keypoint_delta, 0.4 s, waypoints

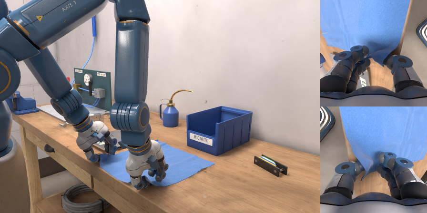R -29 353 662, 18 91 38, 70 -39 60, 14, tips 0 -19 116, 15 17 117, -15 17 117. L -189 353 834, 42 87 26, -62 49 -61, 15, tips 0 20 116, 15 -18 118, -15 -18 118. Camera 385, 0 23 97, 100 0 0

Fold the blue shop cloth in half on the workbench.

R507495493496501497502498502t500500500i500500500m500500500 L493496506504498503498502498t500500500i500500500m500501500
